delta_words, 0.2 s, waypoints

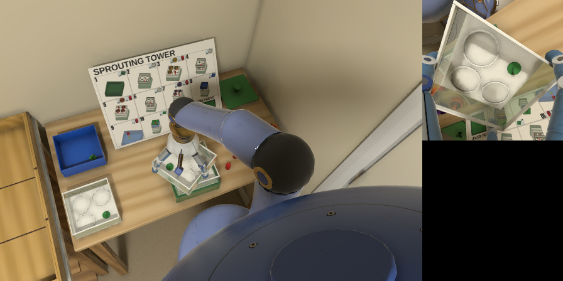R -10 893 441, 0 100 0, -82 0 57, 142, tips 0 -83 144, 76 43 142, -77 43 142. Base. Camera 1047, 7 86 50, 100 -9 0

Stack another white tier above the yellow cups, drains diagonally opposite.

R right 15 up 2 away 12 cw 18t500511504i476492508m523493508 B500500500
